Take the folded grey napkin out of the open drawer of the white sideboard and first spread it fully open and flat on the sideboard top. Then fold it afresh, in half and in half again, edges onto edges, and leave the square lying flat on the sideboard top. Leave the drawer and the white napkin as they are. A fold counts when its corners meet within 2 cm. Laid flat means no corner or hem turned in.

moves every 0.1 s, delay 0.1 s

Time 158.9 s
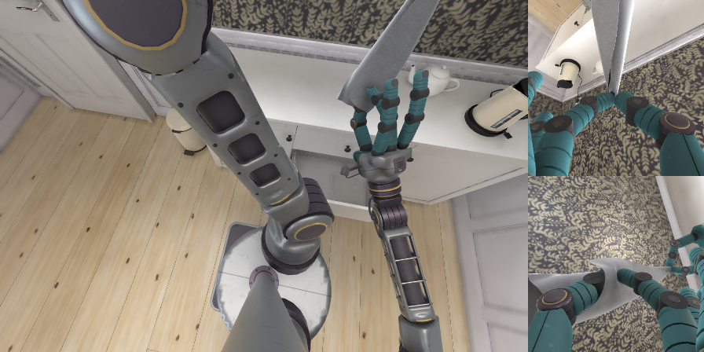C568 R570612353472447580518415450000t500487733i537624732m500513735r463624732e610687177 L582536382537586534432500574000t500513732i537376732m500486736r463376732e472526306

hold
hold
hold
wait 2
R498499502499498502500 L498501504500502501500
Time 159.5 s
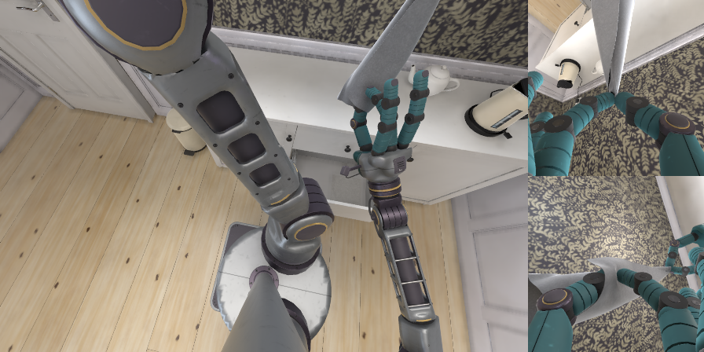C568 R570612353472447580518415450000t500487733i537624732m500513735r463624732e610687177 L582536382537586534432500574000t500513732i537376732m500486736r463376732e472526306

R498500505498497504500 L498504511500503502500
R496501511497495507500 L497508521501504504500
R494501515496493510500 L495511529502506505500
R491502520494492513500 L493513537503508506500
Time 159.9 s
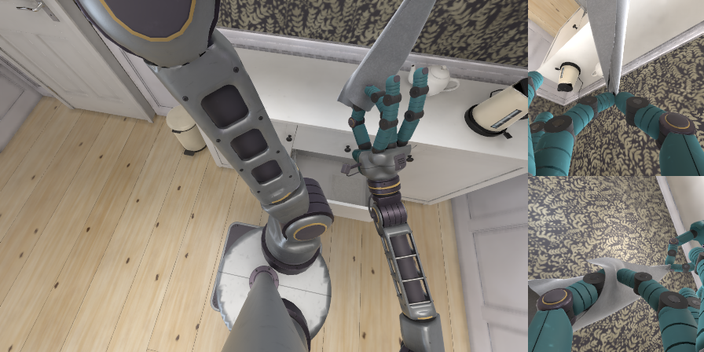C568 R569613356472448580525415454000t500487733i537624732m500513735r463624732e611685180 L581538387535588533436497576000t500513732i537376732m500486736r463376732e474526309

R488502522493492515500e498504523 L491515542503508506500
R485502523493492515500e498503524 L488516543504508507500
R485503522492492515500e499500523 L487516543504508507500
R484502522492492514500e500497523 L486516542504508506500
